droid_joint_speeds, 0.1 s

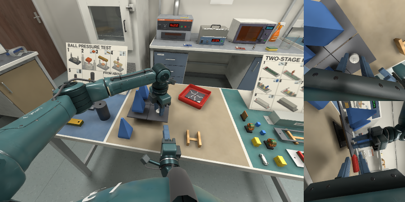R joints 4 15 -62 111 -70 -55 -13, 418 14 71, 98 18 -5, 5 0 100, 26. L joints 74 16 -78 74 73 -92 6, 527 59 74, 1 0 -100, -76 -64 0, 36. Torso joints 400. Base. Camera 111 15 514, 73 14 -67, 18 -98 0

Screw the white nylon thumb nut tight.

[0.00, 0.00, 0.00, 0.00, 0.00, 0.00, 0.00, 0.77, -0.04, 0.00, 0.05, 0.01, -0.06, -0.02, 0.52, 0.62, 0.000, 0.000, 0.000, 0.00]
